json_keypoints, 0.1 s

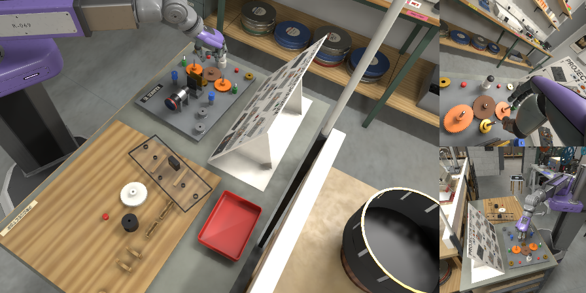R 377 611 135, 1 -2 -100, 35 94 -1, 30, tips 15 25 122, 23 70 123, 6 70 123, -9 32 78, -18 32 70. Base. Camera 1033 111 842, -42 37 -83, 59 80 6
{"arm": {"points": [376.4, 613.0, 254.9, 368.4, 587.7, 135.3, 385.8, 634.5, 134.6], "thumb": [15.0, 25.2, 122.1], "index": [23.5, 70.4, 122.5], "middle": [6.2, 69.9, 122.7], "ring": [-8.6, 31.5, 78.3], "little": [-18.2, 32.1, 70.4]}, "base": [0.0, 0.0, 0.000]}

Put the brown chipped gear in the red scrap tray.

{"arm": {"points": [356.0, 635.5, 216.1, 346.0, 612.6, 96.1, 366.3, 657.9, 96.0], "thumb": [15.1, 25.2, 122.0], "ring": [-8.6, 31.2, 77.2], "little": [-17.8, 31.9, 70.1]}, "base": [0.0, 0.1, 0.000]}
